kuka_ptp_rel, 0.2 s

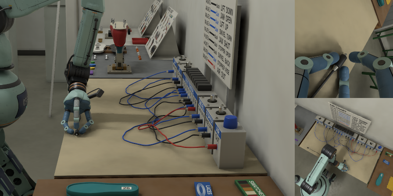R joints 5 52 135 73 -59 77, 277 -238 799, 3 -83 -55, -86 -31 42, 21, tips 0 -18 146, 16 9 147, -16 10 146. Torso joints 280. Base. Camera 401 -1763 1344, 7 96 -28, 100 -6 2

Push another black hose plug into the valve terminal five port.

GRIP(21.7)
